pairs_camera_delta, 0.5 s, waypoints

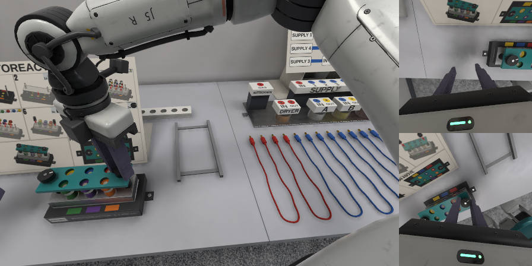R -169 78 398, 0 74 68, 87 33 -36, 30. L -442 128 363, 0 73 68, 97 -18 19, 60. Base. Head -25 43. Camera 449, 0 -74 -68

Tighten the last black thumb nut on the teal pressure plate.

R: position x=+0 y=-1 z=+0 rotation rx=+0.0 ry=+8.0 rz=+7.4 grip=-13 | L: position x=+0 y=-1 z=-1 rotation rx=+0.0 ry=+0.1 rz=+0.0 | base forward=+0 left=+0 turn_left=+0.0
